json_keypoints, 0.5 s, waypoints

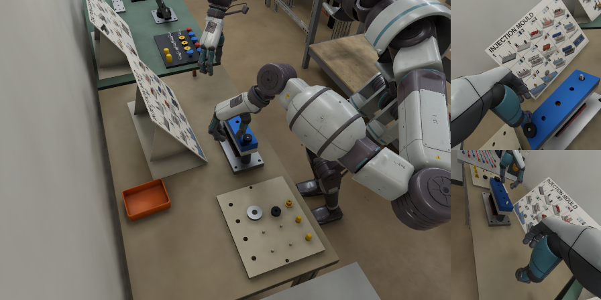R 612 -123 140, 1 0 -100, 58 81 1, 67, tips 21 14 153, 33 102 155, 9 102 154. L 614 257 145, -1 -1 -100, -99 12 0, 30, tips 19 -34 153, 34 -84 155, 9 -85 154. Base. Camera 755 941 885, -12 -64 -76, -98 18 0
{"right": {"points": [610.9, -123.6, 260.3, 586.7, -159.0, 140.1, 637.3, -87.9, 140.6], "thumb": [21.2, 14.1, 153.1], "index": [33.5, 101.5, 154.9], "middle": [8.8, 102.1, 154.2]}, "left": {"points": [614.9, 257.5, 265.2, 589.6, 259.7, 145.3, 639.0, 253.6, 145.1], "thumb": [18.6, -33.9, 152.7], "index": [33.8, -83.6, 154.6], "middle": [8.7, -84.7, 154.4]}, "base": [0.0, 0.0, 0.000]}

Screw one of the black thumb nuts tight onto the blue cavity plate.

{"right": {"points": [610.6, -122.9, 260.1, 586.4, -158.4, 139.8, 637.1, -87.1, 140.4], "thumb": [21.3, 13.7, 153.2], "index": [33.3, 101.0, 154.9], "middle": [8.8, 102.3, 154.2]}, "left": {"points": [565.3, 266.3, 265.2, 538.9, 268.7, 145.2, 591.4, 262.3, 145.2], "thumb": [21.3, -30.3, 153.1], "index": [33.8, -83.4, 153.8]}, "base": [0.0, -0.1, 0.000]}
